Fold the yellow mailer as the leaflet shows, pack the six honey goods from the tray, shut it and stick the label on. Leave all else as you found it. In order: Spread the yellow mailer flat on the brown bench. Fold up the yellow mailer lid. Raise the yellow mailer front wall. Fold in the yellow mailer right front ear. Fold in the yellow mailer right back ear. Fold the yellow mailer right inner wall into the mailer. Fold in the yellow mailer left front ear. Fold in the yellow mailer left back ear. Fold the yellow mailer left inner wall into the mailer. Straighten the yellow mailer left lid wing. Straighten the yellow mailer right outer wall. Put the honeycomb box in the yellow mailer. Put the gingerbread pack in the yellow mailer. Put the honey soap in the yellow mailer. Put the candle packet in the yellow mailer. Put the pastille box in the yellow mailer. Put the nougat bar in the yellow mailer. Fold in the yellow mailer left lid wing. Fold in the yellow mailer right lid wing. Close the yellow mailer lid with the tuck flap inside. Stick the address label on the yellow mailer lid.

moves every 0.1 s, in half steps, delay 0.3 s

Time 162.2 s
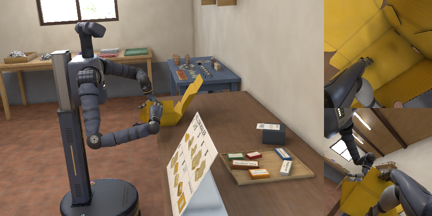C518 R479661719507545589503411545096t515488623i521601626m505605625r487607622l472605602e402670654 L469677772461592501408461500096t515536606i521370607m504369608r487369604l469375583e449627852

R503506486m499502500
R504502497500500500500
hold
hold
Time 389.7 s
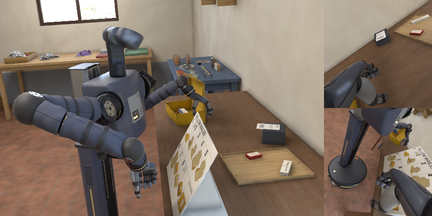C518 R473652499500600500515500599042t515518624i521575626m504575625r488575621l472578609e403568477 L551658689499599484400500507056t515489625i521418626m504418625r488417622l473415609e462646720

L559506424502532496500
L555508418504534495500
L550510415504534495500
L546510415504532495500
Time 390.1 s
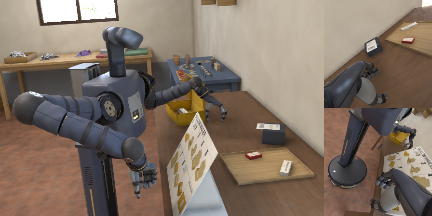C518 R473652499500600500515500599042t515518624i521575626m504575625r488575621l472578609e403568477 L566659674496599485403500526056t515489625i521418626m504418625r488417622l473415609e481639724

L542510418503532495500
L541510420502532496500
L541510415504532497500
L541510411504534495500
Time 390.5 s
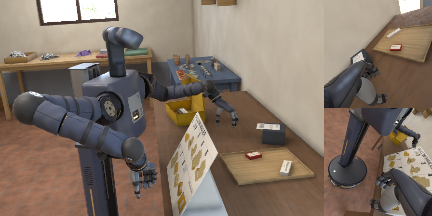C518 R473652499500600499515501599042t515518624i521575626m504575625r488575621l472578609e403568477 L576662657495599491413500549056t515489625i521418626m504418625r488417622l473415609e501630724

L539508410503536495500
L537508411503534495500
L537510411503532495500
L537514409503534495500
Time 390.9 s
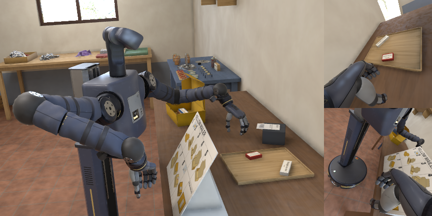C518 R473652499500600499515501599042t515518624i521575626m504575625r488575621l472578609e403568477 L585664639495600495427499569056t515489625i521418626m504418625r488417622l473415609e517638709

L535516410501534494500
L529520423501534494500
L521528443503532495500
L511536468502524496500
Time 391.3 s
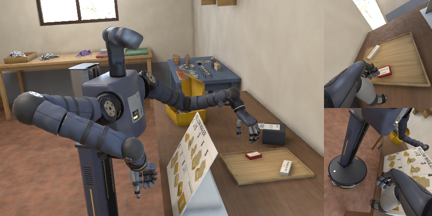C518 R473652499500600499515501599042t515518624i521575626m504575625r488575621l472578609e403568477 L593667619497600498447500585056t515489625i521418626m504418625r488417622l473415609e530643691

L503542488499514497500
L501540498
L500534500
L500524500501500498500
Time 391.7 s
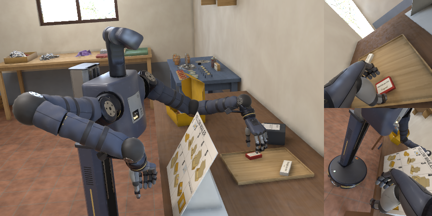C518 R473652499500600500515500599042t515518624i521575626m504575625r488575621l472578609e403568477 L597673609500600500466500594056t515489625i521418626m504418625r488417622l473415609e533644682

L498514499
hold
hold
L499500502t500499500m500501500r500501500
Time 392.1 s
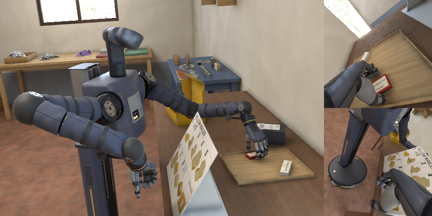C518 R473652499500600500515500599042t515518624i521575626m504575625r488575621l472578609e403568477 L597680609501600500467500594056t515489625i521418626m504418625r488417622l473415609e532646682

Lt500495500i500505500m500505500r500505500l500504500
hold
Lt500495500i500505500m500505500r500505500
Lt500496500i500505500m500505500r500505500l500503500
Lt500496500i500505500m500505500r500505500l500504500
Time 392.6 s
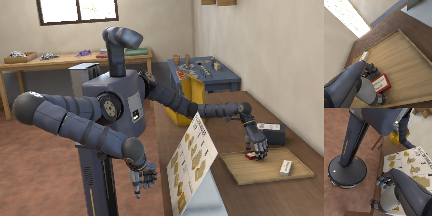C518 R473652499500600500515500599042t515518624i521575626m504575625r488575621l472578609e403568477 L597680609501600500467500594051t515487625i521420626m504420625r488420622l473418610e532646682

Lt500496500i500506500m500505500r500506500
Lt500496500i500506500m500505500r500506500l500504500
Lt500500499i500506500m501500500r500506500l500504500
Lt500495499i500503499m500501499r500501499l500508500
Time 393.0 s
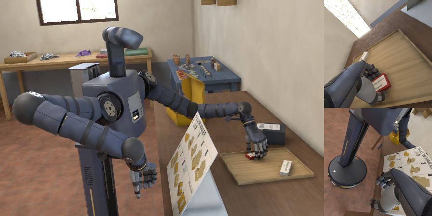C518 R473652499500600500515500599042t515518624i521575626m504575625r488575621l472578609e403568477 L597680609501600500467500594041t515482625i521426626m504426625r488426622l472422610e532646682

L500494500t501486497i500505498m500502499r500502499
L500482500t501477496i500508498m500505499r500502499
L500466500500498500500t501478495i500510498m500505499r500502500
L499454502499494502500m500506499
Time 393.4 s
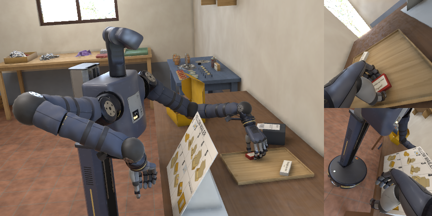C518 R473652499500600500515500599042t515518624i521575626m504575625r488575621l472578609e403568477 L597680609501600500467500594039t515483624i521429626m504428625r487429622l472429610e532646682

L497454510499484502500i499512497m500506498r500503499
L493462519496474503500
L489474532496468505500t500481496r501504499
L484478546497466505500
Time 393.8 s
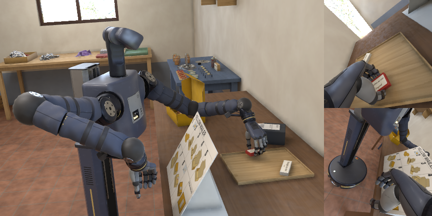C518 R473652499500600500515500599042t515518624i521575626m504575625r488575621l472578609e403568477 L597673609500600500464500593037t516480624i521428625m504428625r487428622l472431610e533644684

L481482557497466505500
L478482565496466503500
L474484567498466504500
L470486570497466505500
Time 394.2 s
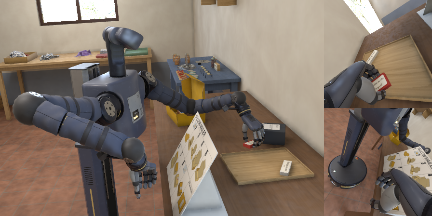C518 R473652499500600500515500599042t515518624i521575626m504575625r488575621l472578609e403568477 L594667617497600497443501582037t516480624i520428625m504429625r488429622l472431610e528643693

L472488571497466505500t499480496i500511498r500502500
L472488571496466505500
L468486576496466503500e443474561
L463486582496466503500
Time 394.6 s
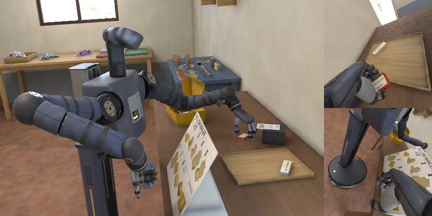C518 R473652499500600500515500599042t515518624i521575626m504575625r488575621l472578609e403568477 L588664632496600494423501564037t516480624i520428625m504429625r488429622l472431610e518640707

L459486585495466502500e427460564
L455488583495468502500e420486546
L454490582496468503500e414514527
L452492586496468505500e410530512
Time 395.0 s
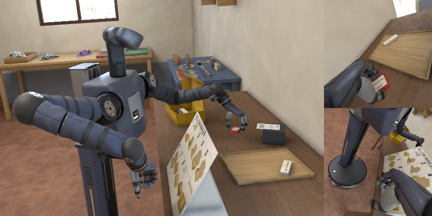C518 R473652499500600500515500599042t515518624i521575626m504575625r488575621l472578609e403568477 L581661648496599489409501542037t515480624i521428625m504428625r488429622l472431610e504633721

L447492586496466503500
L444492584496466503500
L439494579498472504500
L432496571501482503500
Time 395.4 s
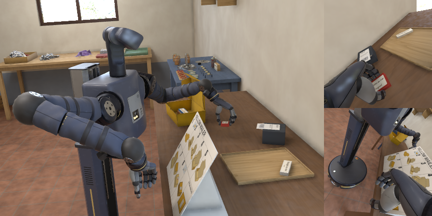C518 R473652499500600500515500599042t515518624i521575626m504575625r488575621l472578609e403568477 L571658666498599484402501519037t515480624i521428625m504428625r488429622l472431610e484638724

L427498564504490502500
L423500563504492502500
L423500563504492502500
L425502564504494502500t500480495r500504499
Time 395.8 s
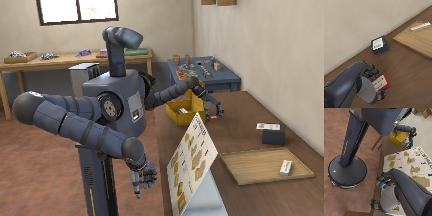C518 R473652499500600500515500599042t515518624i521575626m504575625r488575621l472578609e403568477 L557656682501599483400501501037t515480624i521428625m504428625r488429622l472431610e465646720

L431502569504492502500
L438500577505490503500
L448498584507490503500
L456500590507490503500
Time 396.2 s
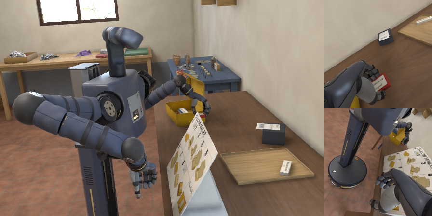C518 R473652499500600500515500599042t515518624i521575626m504575625r488575621l472578609e403568477 L540656698502599486400501494037t515480624i521428625m504428625r487429622l472431610e446649713

L468500593508490502500
L479500594510488503500
L488502594510488503500
L496506596508490502500
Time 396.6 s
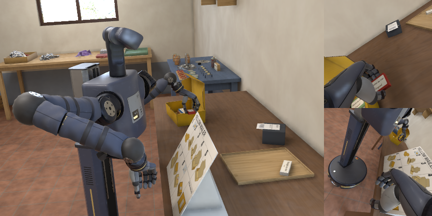C518 R473652499500600500515500599042t515518624i521575626m504575625r488575621l472578609e403568477 L531656715501600490401500487036t515480624i521428625m504428625r487429622l472431610e438648710

L504514593508492502500
L512524586508492502500
L515538561506494501500
L514552531
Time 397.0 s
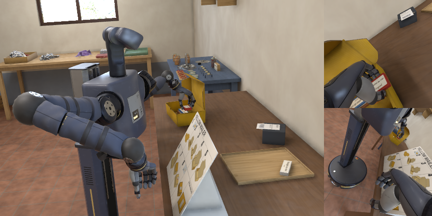C518 R473652499500600500515500599042t515518624i521575626m504575625r488575621l472578609e403568477 L529657736501600496402500480036t515480624i521428625m504428625r487429622l472431610e439645712

L509552509
L504544502
L500530500
L500520500
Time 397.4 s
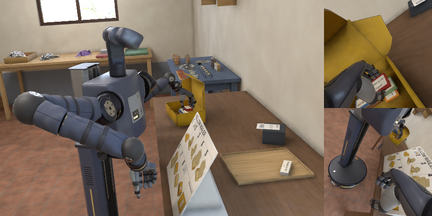C518 R473652499500600500515500599042t515518624i521575626m504575625r488575621l472578609e403568477 L531666747500600499403500476036t515480624i521428625m504428625r487429622l472431610e441647712

L500510500
hold
hold
Lt499481496r500503499
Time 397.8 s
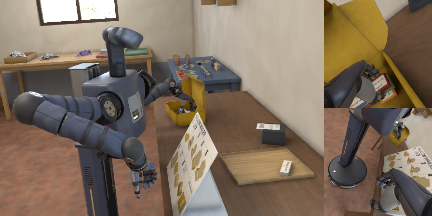C518 R473652499500600500515500599042t515518624i521575626m504575625r488575621l472578609e403568477 L532672747500600500403500476036t515480624i521428625m504428625r487429622l472431610e440649710

Lt500491498i500505499m500503499r500501500
Lt500501500i500499500m500499500r500499500
Lt500502500i500498500m500498500r500498500l500498500
Lt500502500i500497500m500497500r500497500l500496500
Lt500503500i500496500m500496500r500496500l500495500
Lt500507500i500493500m500493500r500491500l500489500
Lt500505500l501490500
Ll500491500
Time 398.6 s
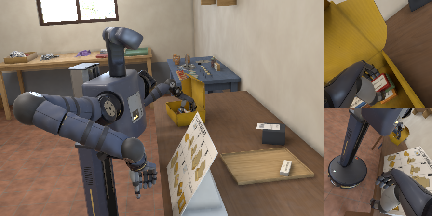C518 R473652499500600500515500599042t515518624i521575626m504575625r488575621l472578609e403568477 L531672747500600500403500476042t515483624i521425625m504426625r487426622l472429610e440649710

hold
Lm500499500
hold
hold
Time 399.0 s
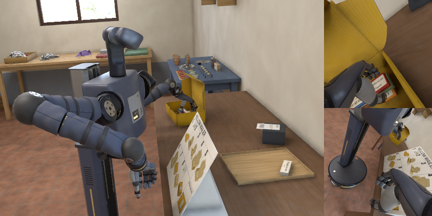C518 R473652499500600500515500599042t515518624i521575626m504575625r488575621l472578609e403568477 L531672747500600500403500476053t515488624i521419625m504419625r487418622l472417610e440649710

L500492500
L500480500
L496464498
L494450495
L490448475
L485454444496504500500
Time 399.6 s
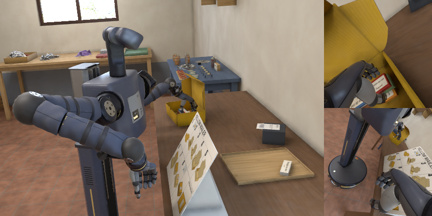C518 R473652499500600500515500599042t515518624i521575626m504575625r488575621l472578609e403568477 L531668747500600500403500476054t515488624i521419625m504419625r487418622l472416610e440648712

L487470421494508499500
L495484409494510499500
L503494406492510498500
L509498404489510499500
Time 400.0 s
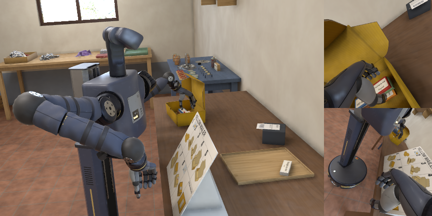C518 R473652499500600499515501599042t515518624i521575626m504575625r488575621l472578609e403568477 L529659739501600498402500478054t515488624i521419625m504419625r487418622l472416610e438646711

L518500404489512499500
L529500408489512499500
L538500412491512500500
L546500415492514498500
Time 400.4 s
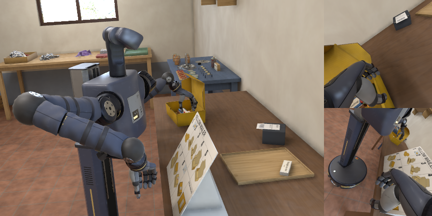C518 R473652499500600500515500599042t515518624i521575626m504575625r488575621l472578609e403568477 L530657718501600493401500486054t515488624i521419625m504419625r487418622l472416610e438649709

L555502422494514499500
L564502429498514499500
L572502435500514500500
L574502438498514499500e586478537
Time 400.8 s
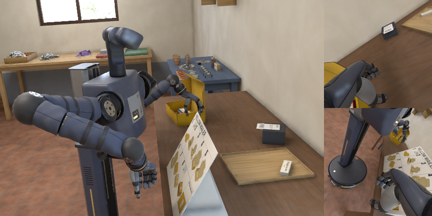C518 R473652499500600500515500599042t515518624i521575626m504575625r488575621l472578609e403568477 L539658699501599487400500496054t515488624i521419625m504419625r487418622l472416610e448650713

L576502439498514499500
L574502438499516497500
L570502434501514498500
L566504428501512498500
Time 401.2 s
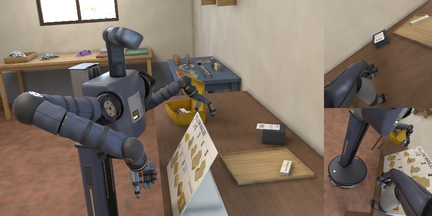C518 R473652499500600500515500599042t515518624i521575626m504575625r488575621l472578609e403568477 L556658683498599486400499507054t515488624i521419625m504419625r487418622l472416610e466646721

L563504421501512498500
L558504417502510496500
L551504418504510497500e593470487
L546504418504508497500e585502466
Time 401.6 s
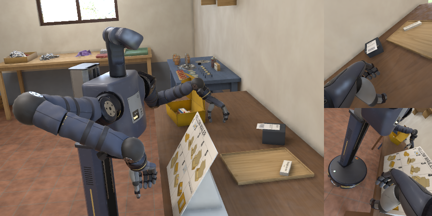C518 R473652499500600499515501599042t515518624i521575626m504575625r488575621l472578609e403568477 L570659667497599488402499518054t515488624i521419625m504419625r487418622l472416610e487637725

L546506415501508498500e581532444
L546506409501510498500
L545504408502510496500
L542504409502510496500
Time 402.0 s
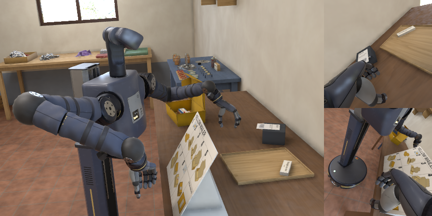C518 R473652499500600499515501599042t515518624i521575626m504575625r488575621l472578609e403568477 L579660652498600491403500523054t515488624i521419625m504419625r487418622l472416610e506636718

L544506410503510499500
L545508411504510497500
L546508414504510497500
L547508416504508497500
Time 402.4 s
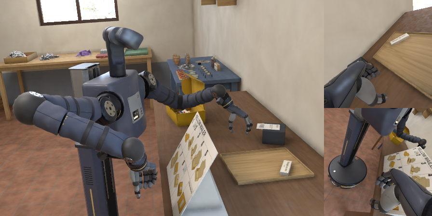C518 R473652499500600499515501599042t515518624i521575626m504575625r488575621l472578609e403568477 L589662633498600493405500530054t515488624i521419625m504419625r487418622l472416610e521644700

L548508414501506498500
L550508415501506498500
L551508418501506498500
L553508419502504496500
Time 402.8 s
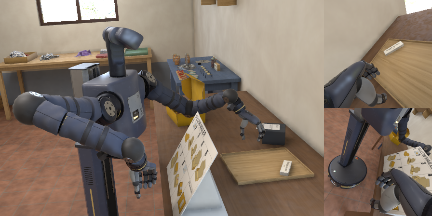C518 R473652499500600499515501599042t515518624i521575626m504575625r488575621l472578609e403568477 L601664612498600496407500537054t515488624i521419625m504419625r487418622l472416610e532646682

L553510419502504496500
L553510419501504498500
L555514420501504498500
L554522422502504496500
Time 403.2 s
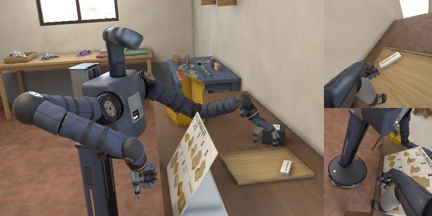C518 R473652499500600499515501599042t515518624i521575626m504575625r488575621l472578609e403568477 L610665596499600498408500540054t515488624i521419625m504419625r487418622l472416610e540642663

L542532436502506496500
L525546461
L513550486499502497500
L504546500
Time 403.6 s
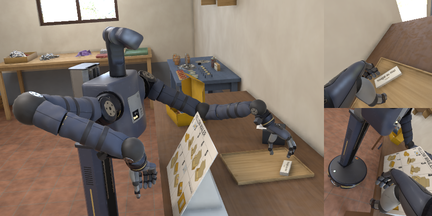C518 R473652499500600499515501599042t515518624i521575626m504575625r488575621l472578609e403568477 L622669579499600500410499544054t515488624i521419625m504419625r487418622l472416610e544635644

L501532503
L497520501
L498510499
L500506500
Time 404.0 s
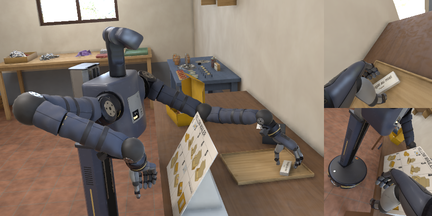C518 R473652499500600500515501599042t515518624i521575626m504575625r488575621l472578609e403568477 L624679576500600500411500545054t515488624i521419625m504419625r487418622l472416610e543637640

hold
hold
Lt500494500i500505500m500505500r500505500l500503500
hold
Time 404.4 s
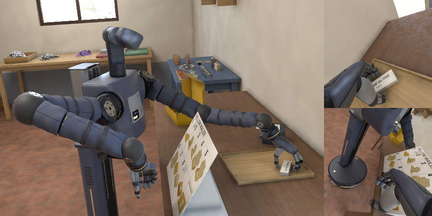C518 R473652499500600500515500599042t515518624i521575626m504575625r488575621l472578609e403568477 L624680576500600500411501545054t515488624i521419625m504419625r487418622l472416610e543637640

Lr500505500l500503499
Lt500495500i500505500m500505500r500505500l500503499
Li500505500r500505500l500504500
Lt500496500i500505500m500504500r500505500l500506500
Lt500495500i500505500m500504500r500505500l500506500
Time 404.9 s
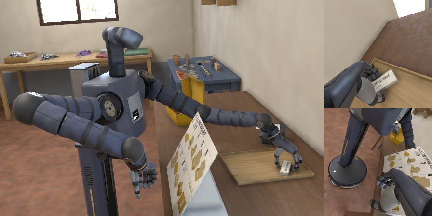C518 R473652499500600500515500599042t515518624i521575626m504575625r488575621l472578609e403568477 L624680576500600500411500545046t515484624i521424625m504424625r487423622l472420609e543637640

L502502501i500505500m500504500r500505500l500505500
L502500501t500495500i500505500m500504500r500506500l500505500
Lt500494500i500505500m500504500r500505500l500505500
Lt500494500i500506500m500504500r500506500l500505500
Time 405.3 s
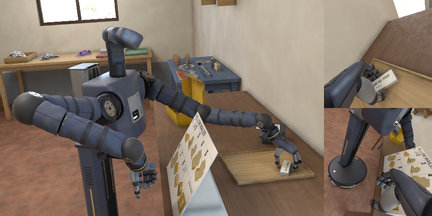C518 R473652499500600500515500599042t515518624i521575626m504575625r488575621l472578609e403568477 L624680576500600500411500545036t515481625i521431625m504430625r487430622l472427609e543637640

Lt500499500i500501500m500504501r500501500l500505500
L500500500m500505500l500505500
Lt501491499i500505499m500500499r501502499l500505500
Lt501483497i500509498m501501499r501503499
